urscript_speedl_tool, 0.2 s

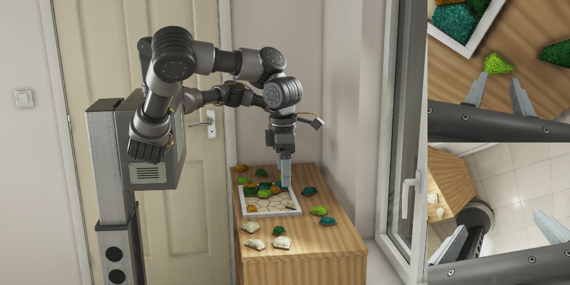R 154 462 1181, 0 100 0, -4 0 -100, 110. L 282 820 2188, 0 100 0, -40 0 91, 38. Base. Camera 895, -2 30 95, 100 5 0

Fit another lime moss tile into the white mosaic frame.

speedl(in_tool([0.000, 0.000, 0.000, 0.00, 0.00, 0.00]), a=5) # right
rq_move(0) # right
speedl(in_tool([-0.001, 0.002, 0.007, 0.00, 0.00, 0.00]), a=5) # left
rq_move(103) # left
set_base([0.000, 0.000, 0.00])
